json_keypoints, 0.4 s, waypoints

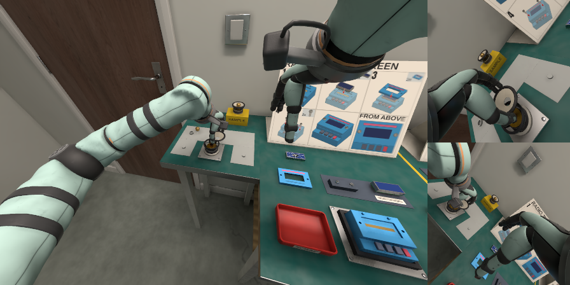R 471 -87 242, 0 0 -100, 100 0 0, 81, tips 13 -10 103, 18 89 104, 3 89 105. L 615 48 82, 3 -1 -100, -95 32 -3, 53, tips 13 -6 104, 20 -72 106, 5 -72 106. Camera 236 10 390, 74 10 -67, 10 -99 -3
{"right": {"points": [470.8, -87.3, 361.6, 420.2, -87.3, 241.7, 520.8, -87.3, 241.4], "thumb": [12.6, -10.2, 103.3], "index": [17.8, 89.0, 104.3], "middle": [3.4, 89.4, 105.3]}, "left": {"points": [611.4, 48.9, 201.9, 580.2, 59.3, 80.8, 649.6, 35.8, 83.1], "thumb": [12.8, -6.1, 104.4], "index": [20.1, -72.3, 105.6], "middle": [5.4, -71.7, 105.6]}}

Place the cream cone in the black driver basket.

{"right": {"points": [470.9, -87.0, 361.7, 420.3, -87.2, 241.8, 520.9, -87.1, 241.5]}, "left": {"points": [603.0, 68.0, 185.7, 571.9, 78.9, 65.1, 638.8, 56.7, 66.4], "thumb": [13.0, -8.0, 104.5], "index": [20.1, -71.8, 105.6], "middle": [5.4, -70.3, 105.5]}}
